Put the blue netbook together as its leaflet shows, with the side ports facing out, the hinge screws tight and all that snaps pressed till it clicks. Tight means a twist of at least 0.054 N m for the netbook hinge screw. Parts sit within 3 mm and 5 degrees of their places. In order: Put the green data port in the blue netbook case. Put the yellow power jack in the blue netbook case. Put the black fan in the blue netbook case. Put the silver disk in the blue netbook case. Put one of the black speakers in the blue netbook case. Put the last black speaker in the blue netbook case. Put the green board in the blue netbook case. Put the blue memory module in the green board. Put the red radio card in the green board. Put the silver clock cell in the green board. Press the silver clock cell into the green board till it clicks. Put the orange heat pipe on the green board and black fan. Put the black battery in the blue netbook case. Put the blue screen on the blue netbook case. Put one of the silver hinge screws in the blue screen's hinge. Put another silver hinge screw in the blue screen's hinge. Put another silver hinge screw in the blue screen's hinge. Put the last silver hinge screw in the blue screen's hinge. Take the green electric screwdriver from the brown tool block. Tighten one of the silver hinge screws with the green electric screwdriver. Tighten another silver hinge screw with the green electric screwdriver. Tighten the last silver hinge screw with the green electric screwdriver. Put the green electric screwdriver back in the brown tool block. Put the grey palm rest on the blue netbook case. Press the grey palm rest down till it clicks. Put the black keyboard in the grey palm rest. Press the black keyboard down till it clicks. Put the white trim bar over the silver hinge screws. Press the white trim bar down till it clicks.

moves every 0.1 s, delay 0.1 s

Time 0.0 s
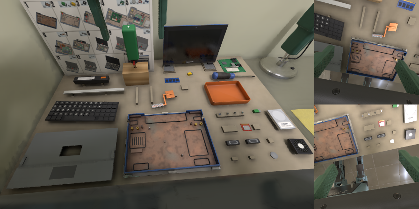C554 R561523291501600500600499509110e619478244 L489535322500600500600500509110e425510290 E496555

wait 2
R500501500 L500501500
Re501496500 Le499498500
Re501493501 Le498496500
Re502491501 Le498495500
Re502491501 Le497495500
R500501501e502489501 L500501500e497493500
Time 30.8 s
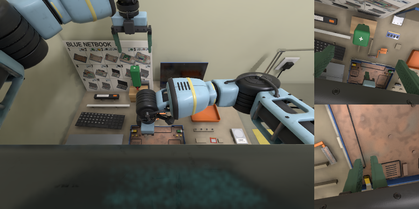C554 R495634309500600501502501400016e572566310 L479571370500600500600500502110e430528311 E500554

R552501488500502499500e549492490
R552501488
R552501487499501500500
R552500488
R552500488500501500500
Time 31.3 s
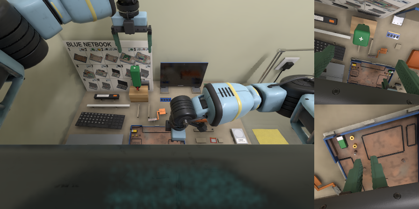C554 R523634303500600501499501400016e599563304 L479571370500600500600500502110e430528311 E500554

R553501488
R552501487499501499500e546488466
R553501488499501499500e544486462
R553500489e542487456
R552500488500501500500e539488451 L500500500
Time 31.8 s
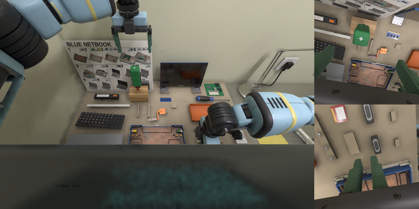C554 R551634296499600500497500400016e625558286 L479571370500600500600500502110e430528311 E500554

R553500487e536487446
R553501487500501499500e532487444
R553501487500501499500e525487443
R552500488499501500500
R551501489499502500500
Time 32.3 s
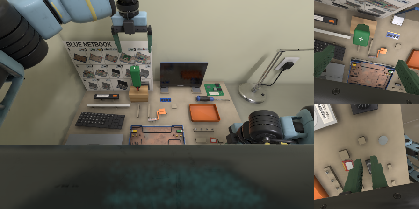C554 R579634290499600500496500400016e643551257 L479571370500600500600500502110e430528311 E500554

R548505488
R537507491
R522509494
R511509498
hold
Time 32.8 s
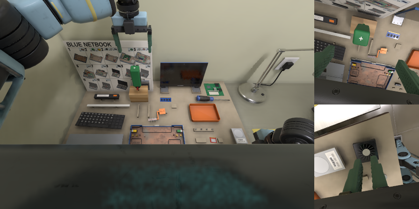C554 R600637286499600500494499400016e648547236 L479571370500600500600500502110e430528311 E500554

hold
hold
R500503500500501500538
R500507500
R499511500501500499500
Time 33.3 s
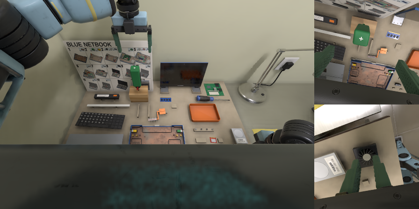C554 R601639285499600499493499400030e648547236 L479571370500600500600500502110e430528311 E500554

R499512500501500499500
R499511500
R500509500
R500506500
hold
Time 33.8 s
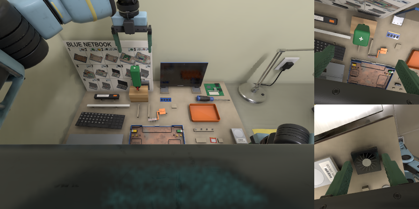C554 R600645285500600500493500400054e648548240 L479571370500600500600500502110e430528311 E500554

hold
hold
R500500500500500500460
R500500500500500500460
R500500500500500500460
R500500500500500500490
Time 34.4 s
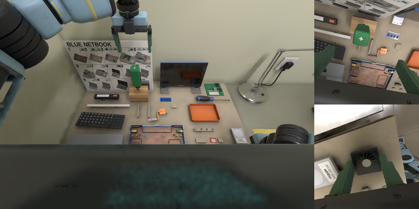C554 R600645285500600500493500400045e648548240 L479571370500600500600500502110e430528311 E500554

R500496500500500500490
R500488500500500500490
R496478500
R489470502
R474474503
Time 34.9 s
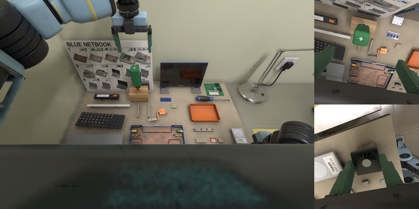C554 R599638285500600500493500400045e648547237 L479571370500600500600500502110e430528311 E500554

R457486505499499500500
R446495508500498500500e490511555
R442499508e483512564
R443500507500499500500
R443500506500499501500
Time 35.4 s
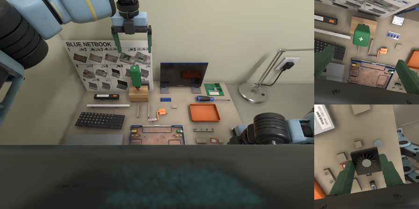C554 R575632288500600501495501400045e644551257 L479571369500600500600500502110e430528310 E500554

R442500506500498501500
R443500506e458515557
R443500506e453513553
R443500507500499500500
R443499506500498501500
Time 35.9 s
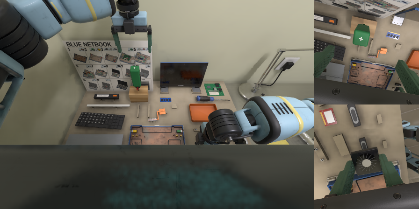C554 R545632291500600501497501400045e623559288 L479571370500600500600500502110e430528310 E500554

R443499506
R444500506500499501500
R444500506500499500500e444507524
R444499506500499500500e443505520
R443499506e444505514
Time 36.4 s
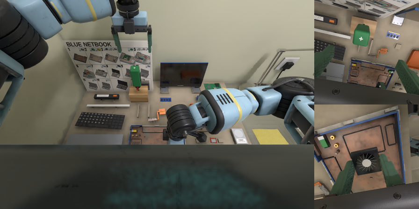C554 R515632294501600500500500400045e593565305 L479571370500600500600500502110e430528311 E500554

R444500506500499501500e446506509
R445500506500498501500
R447503506
R450505506501499500500
R461509505501499500500
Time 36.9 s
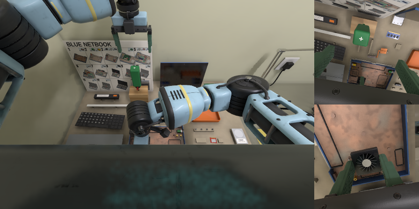C554 R485633297501600500502500400045e563568310 L479571370500600500600500502110e430528311 E500554

R477513503
R491512502500499501500
R498506501
hold
hold
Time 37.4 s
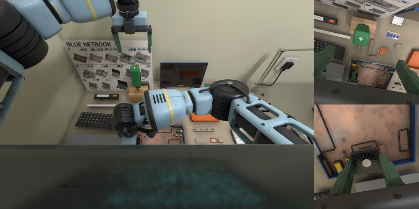C554 R476637298500600500503500400045e552571308 L479571370500600500600500502110e430528311 E500554

hold
R501508500
R501516500501500499500
R501518500
R500514500
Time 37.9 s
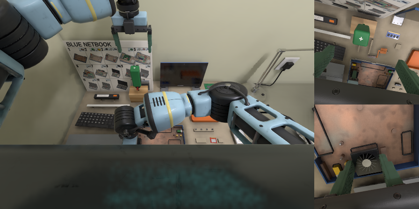C554 R476642298501600501503501400045e552572307 L479571370500600500600500502110e430528311 E500554

R500508501
hold
hold
hold
R501502500501500500514
R501502500501500500505
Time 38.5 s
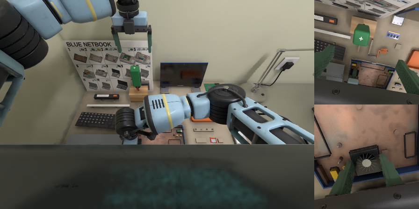C554 R476644298501600501504501400045e551574307 L479571370500600500600500502110e430528311 E500554

R500501499
R500492503
R502483502501499500500
R511476502500493500500
R523476501500487500500
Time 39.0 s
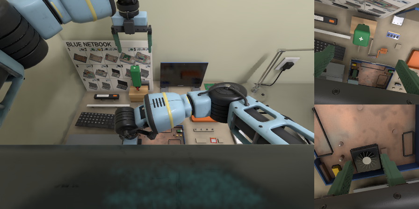C554 R477641298501600502504501400050e552572307 L479571370500600500600500502110e430528310 E500554

R538485503500483500500
R549494504500481500500
R555499505500481500500
R556500505500481500500
R557500504500481500500
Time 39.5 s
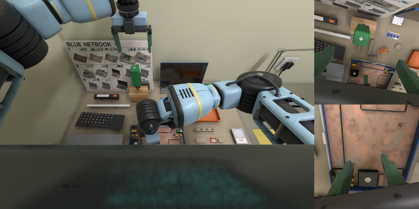C554 R498634300500600502534502406050e573565310 L479571370500600500600500502110e430528311 E500554

R556500504500481500500
R556500505500482499500
R557501505499482499500e551483481
R557501504499481499500e550482477
R556500504500481500500e548484472
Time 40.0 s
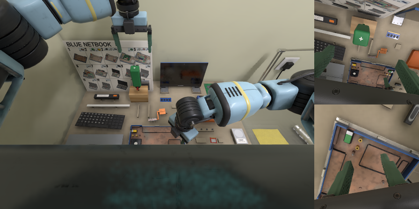C554 R528634303500600501564501423050e603558303 L479571370500600500600500502110e430528311 E500554

R556500504500481500500e547485467
R558500505500481499500e544486463
R558500505500481499500e540487461
R558501504500481499500e537489459
R556500504500481500500e532490458
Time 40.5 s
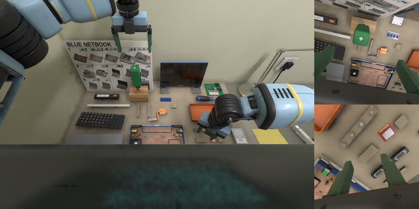C554 R558634306500600501587501450050e627550285 L479571370500600500600500501110e430528311 E500554

R556500504500481500500
R557500504500481499500
R556502503500481499500
R551504503500482499500
R543507503500483499500
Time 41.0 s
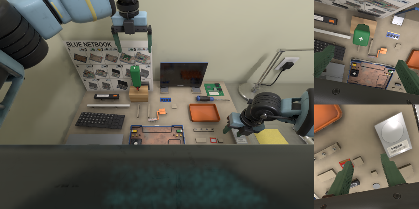C554 R588634308499600500598501483050e642546263 L479571370500600500600500502110e430528311 E500554

R528509502499487499500
R514510501500492499500
R505507501500496500500
hold
hold
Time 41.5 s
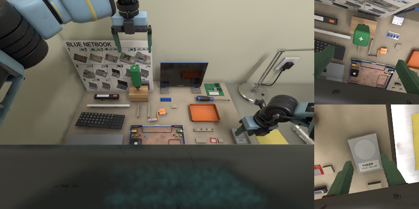C554 R601639309499600500600501503050e644547256 L479571370500600500600500502110e430528311 E500554

hold
R499507501500500499512
R499515501
R500517501
R500514500e497502508
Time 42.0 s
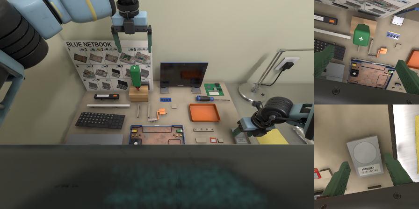C554 R601643309500600499600500503062e644548258 L479571370500600500600500502110e430528311 E500554

R500508500501500500500e498499505
hold
hold
hold
R500500500500500500460
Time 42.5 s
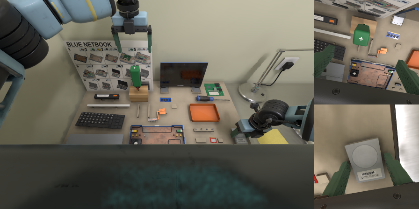C554 R601645309500600500600500503062e643548260 L479571370500600500600500502110e430528311 E500554

R500500500500500500460
R500500500500500500460
R500500500500500500490
R500499500500500500490
R500493500500500500490
R499485500
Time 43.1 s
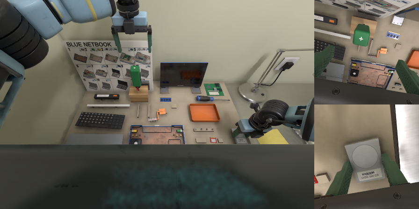C554 R601645309500600500600500503053e643548260 L479571370500600500600500502110e430528311 E500554

R496475499
R489470498
R472477495
R456488493
R448497491
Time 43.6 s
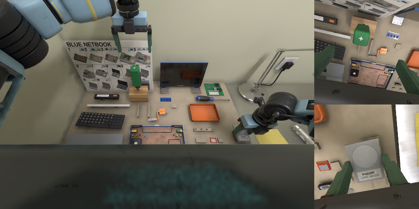C554 R595634308500600501600500503053e644546258 L479571370500600500600500502110e430528311 E500554

R447499491e483501538
R447500490e479501541
R448500490e475503541
R448500491
R447500490
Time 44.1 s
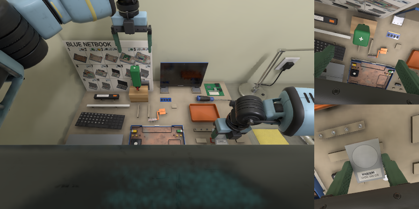C554 R568633302501600501600499503053e634546277 L479571370500600500600500502110e430528311 E500554

R447500490
R448499490
R448500490e456509535
R449501490e453510532
R452504491499500501500e455512526
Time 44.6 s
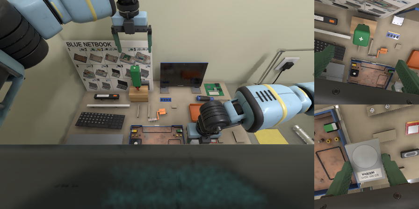C554 R541633297501600501600499503053e613552298 L479571370500600500600500502110e430528311 E500554

R459508492
R473511495
R487512497
R496508499
hold
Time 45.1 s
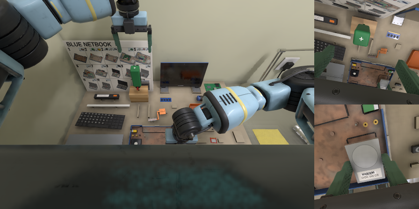C554 R523637293501600500600499503053e595558307 L479571370500600500600500502110e430528311 E500554

hold
hold
R500508501
R501516501501500499500
R501518501
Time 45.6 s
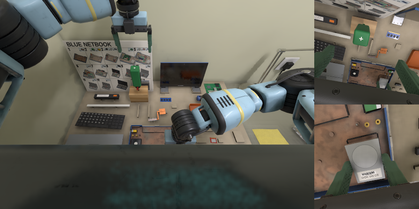C554 R523640294501600500600499503053e594560307 L479571370500600500600500502110e430528311 E500554

R500514500
R500507500
hold
R500501500
hold
R500502500500500500514
R500502500500500500505
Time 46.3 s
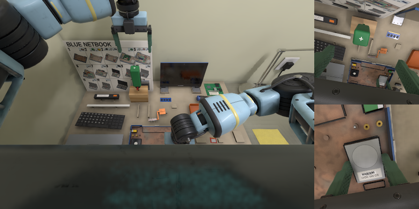C554 R523645294501600501600499503053e593563306 L479571370500600500600500502110e430528311 E500554

R500501500
hold
R501499500
R500492500
R501484500
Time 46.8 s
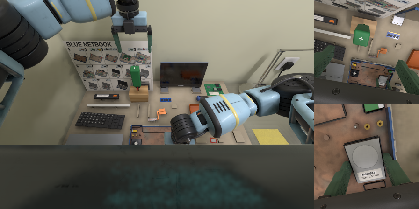C554 R523645294501600501600499503058e594563306 L479571370500600500600500502110e430528311 E500554

R510478499
R522477498
R536485496
R546495496
R548503495e546490472
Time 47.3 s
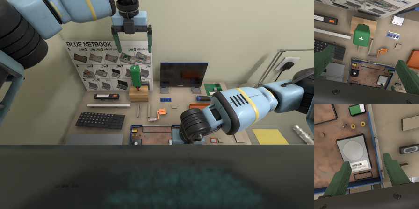C554 R531635293501600501600499503058e604556303 L479571370500600500600500502110e430528311 E500554

R543506496e539492472
R531507497e527496478
R519507498e517499486
R509504499
R503501500
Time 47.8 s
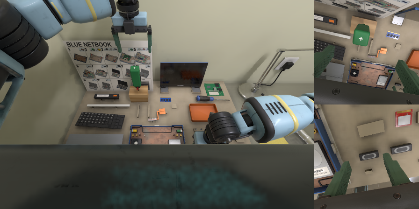C554 R550638291500600501600500503058e621553291 L479571370500600500600500502110e430528311 E500554

hold
hold
R500508500499500500490
R500515500
R500517500
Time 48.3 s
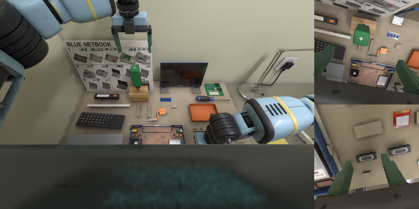C554 R551640291501600500600499503048e622554291 L479571370500600500600500502110e430528311 E500554

R500514500
R500508500
hold
R500500500
hold
R500500500500500500460
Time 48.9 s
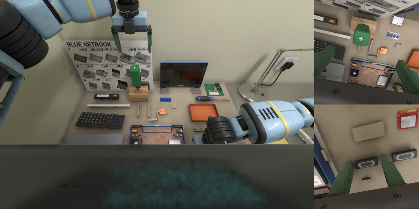C554 R551645291501600500600499503048e621557291 L479571370500600500600500502110e430528311 E500554

R500500500500500500460
R500500500500500500460
R500500500500500500490
R500499500500500500490
R500492500500500500490
R499484500
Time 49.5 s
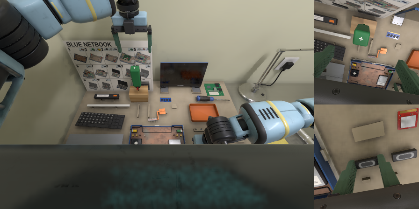C554 R551645291501600500600499503039e621557291 L479571370500600500600500502110e430528311 E500554

R493475499
R485471498
R469478496e475493523
R453490493e457503533
R446497491500500500500e447511534
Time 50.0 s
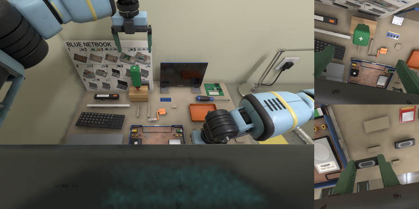C554 R544634290501600500600499503039e616553295 L479571370500600500600500502110e430528311 E500554

R445499491500500501500e445514529
R445500491e444514523
R446500491e443512517
R447499491
R446500490
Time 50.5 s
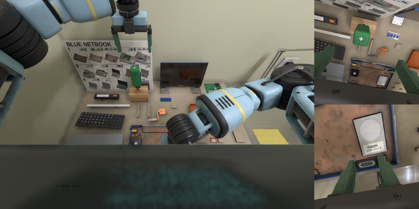C554 R516633285501600500600499503039e586559309 L479571370500600501600500502110e430527311 E500554

R446500491
R447501491
R451505492
R458508493
R472511496
